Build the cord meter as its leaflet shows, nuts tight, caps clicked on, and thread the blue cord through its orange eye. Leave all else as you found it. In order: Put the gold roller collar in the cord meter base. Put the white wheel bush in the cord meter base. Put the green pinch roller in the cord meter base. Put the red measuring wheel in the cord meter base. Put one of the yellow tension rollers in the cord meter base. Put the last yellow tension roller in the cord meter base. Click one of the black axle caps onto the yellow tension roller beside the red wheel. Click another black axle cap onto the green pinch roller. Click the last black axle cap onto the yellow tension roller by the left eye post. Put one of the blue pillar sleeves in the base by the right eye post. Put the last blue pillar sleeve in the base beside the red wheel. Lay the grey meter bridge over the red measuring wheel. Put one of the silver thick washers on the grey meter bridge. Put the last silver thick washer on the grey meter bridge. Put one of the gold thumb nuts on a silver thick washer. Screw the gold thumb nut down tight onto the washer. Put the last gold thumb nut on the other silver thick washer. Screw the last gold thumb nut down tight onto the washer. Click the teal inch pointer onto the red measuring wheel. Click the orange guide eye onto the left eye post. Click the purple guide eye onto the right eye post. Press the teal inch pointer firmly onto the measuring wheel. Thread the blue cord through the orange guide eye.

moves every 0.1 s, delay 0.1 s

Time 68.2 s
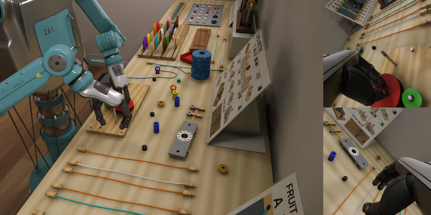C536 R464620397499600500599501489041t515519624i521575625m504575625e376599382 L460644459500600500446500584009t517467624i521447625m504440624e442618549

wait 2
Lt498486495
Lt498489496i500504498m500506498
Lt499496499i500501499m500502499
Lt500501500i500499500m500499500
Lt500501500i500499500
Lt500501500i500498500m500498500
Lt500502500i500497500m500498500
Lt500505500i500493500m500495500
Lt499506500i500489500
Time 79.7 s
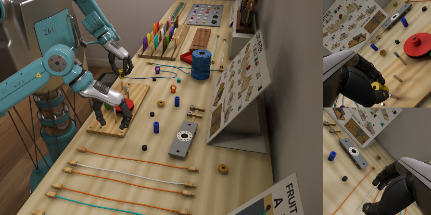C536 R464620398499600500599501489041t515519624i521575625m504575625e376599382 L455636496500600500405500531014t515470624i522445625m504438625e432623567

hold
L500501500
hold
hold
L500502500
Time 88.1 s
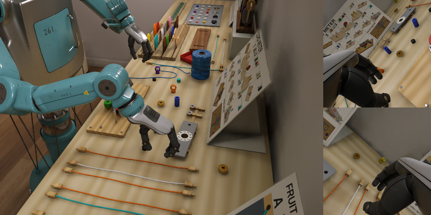C536 R498627377499600500596501472037t515521624i521572625m504573625e404594391 L476624512500600500413500550033t515477624i522430625m504429625e441612586

R510502494500502499500 L519489513500505500500
R505501497 L514492510500504500500
L510495507500503499500
hold
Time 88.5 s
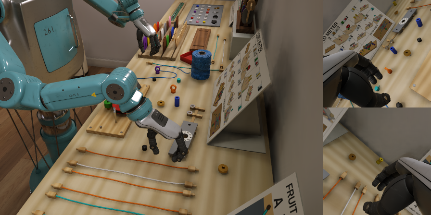C536 R502628375499600500595501469037t515521624i521572625m504573625e409592394 L483620517500600500417500556033t515477624i522430625m504429625e444606592

hold
L500500500
hold
R500500499
R499500499
R498500499 B500499502
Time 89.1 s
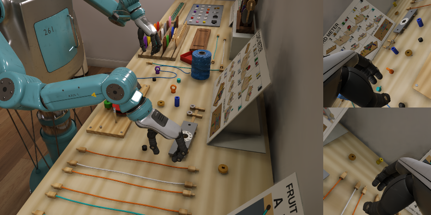C536 R502628375500600500595500469037t515521624i521572625m504573625e409592394 L484620517501600500418500557033t515477624i522430625m504429625e444605593

R498500499 B500499503
R497500498500501500500 B500498504
R496500497 B500498505
R495500496500501500500 B500497506
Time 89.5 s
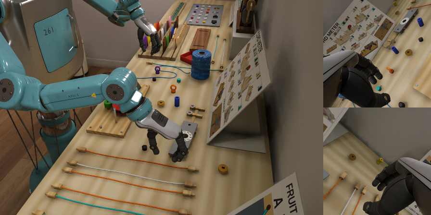C536 R502628375500600500595500470037t515521624i521572625m504573625e409592393 L484620518501600500417500556033t515477624i522430625m504429625e443605593

R494500495500502500500 B499497507
R493500495 B499496509
R492500495500502500500 B500496510
R492500495500502500500 B500495510
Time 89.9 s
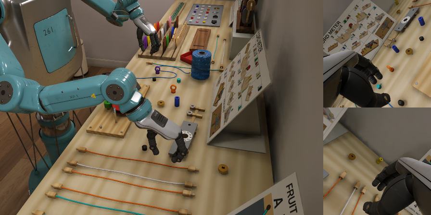C536 R502628375500600500595500470037t515521624i521572625m504573625e408593391 L483620519501600500416500554033t515477624i522430625m504429625e440605593

R492500494500503500500 B500495511
R490500493500503500500 B499494513
R489500493500503500500 B499494514
R488500492500503501500 B500494514
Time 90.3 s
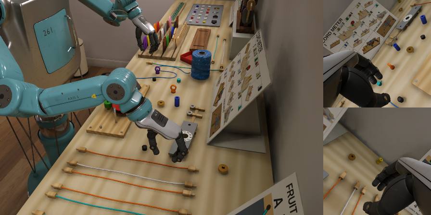C536 R502628375500600500595500469037t515521624i521572625m504573625e408594389 L481620521501600500414500551033t515477624i522430625m504429625e436605593

R488501492500503501500 B500493515
R488501491500503500500 B499493516
R486499490500504500500 B499493517
R485499491500504500500 B500492518
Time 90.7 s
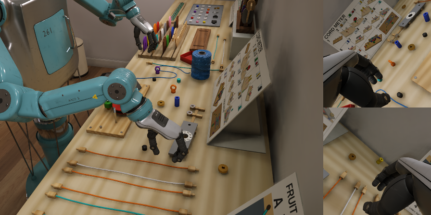C536 R502628375499600500595501470037t515521624i521572625m504573625e408595385 L479620523501600500412500547033t515477624i522430625m504429625e431605594

R486500491500504500500 B500491519
R486501490500504500500 B499491519
R484500489500504500500 B499491520
R483500489500504500500 B499491521
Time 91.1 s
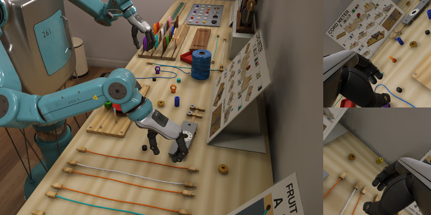C536 R502628375500600500595500469037t515521624i521572625m504573625e408596381 L477620526501600500409500542033t515477624i522430625m504429625e424605594

R484501489500504500500 B499491521
R483501489500505501500 B500491522
R482499488500505501500 B500490522
R482500488500505500500 B499490523
